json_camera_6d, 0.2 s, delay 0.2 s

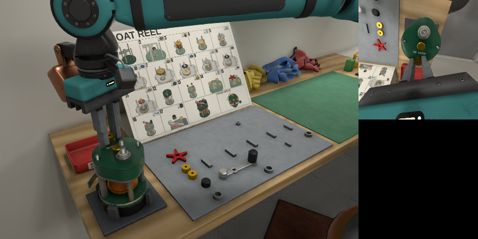R -130 28 511, 2 87 49, -57 41 -71, 19. Camera 409, -2 -87 -49
{"arm": {"position": [-0.130, 0.028, 0.511], "rotation": [0.822, 0.266, -0.504, -0.570, 0.411, -0.711], "gripper": 0.019}}

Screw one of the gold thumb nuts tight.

{"arm": {"position": [-0.131, 0.027, 0.511], "rotation": [-0.052, 0.493, -0.868, -0.998, -0.011, 0.054], "gripper": 0.014}}
